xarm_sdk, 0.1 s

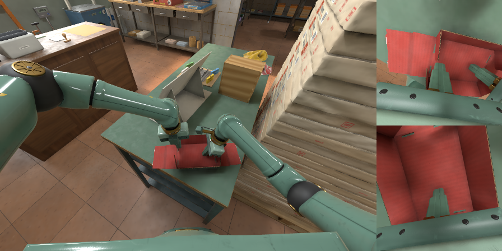R 439 -91 16, 1 32 -95, 100 0 1, 0. L 449 30 74, 1 -13 -99, 2 -99 13, 0. Base. Head -2 50. Camera 127 -2 590, 64 -2 -77, -3 -100 0
right.set_servo_cartesian([438.6, -91.2, 16.0, 179.6, -18.6, 90.0])
right.set_gripper_position(0)
left.set_servo_cartesian([448.9, 29.5, 74.4, 172.3, -0.3, 1.3])
left.set_gripper_position(0)
base.move(0.0, 0.0, 0.0)
head.move(-1.8, 50.1)

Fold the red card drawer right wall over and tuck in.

right.set_servo_cartesian([436.8, -91.2, 3.9, 180.2, -18.2, 89.8])
left.set_servo_cartesian([432.7, 71.6, 87.1, 179.3, 0.3, 1.3])
left.set_gripper_position(1)
base.move(0.1, 0.1, 0.0)
